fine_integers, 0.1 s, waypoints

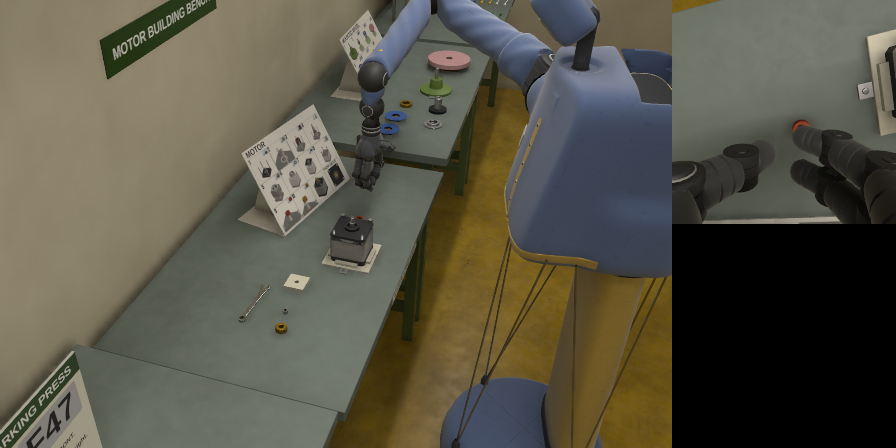R 580 -289 143, 0 1 -100, 47 88 1, 12, tips 0 -18 177, 15 16 178, -15 17 178. Base. Camera 417 1675 1319, 11 -82 -56, -99 -14 0
57958,-28911,14296,-7598,-30462,-177,1172,0,-1778,17657,1517,1634,17832,-1517,1654,17829,0,0,0

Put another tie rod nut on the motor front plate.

58981,-39119,12216,455,-31495,-34,1131,0,-1701,17679,1517,1581,17828,-1517,1646,17841,-36,-48,-2
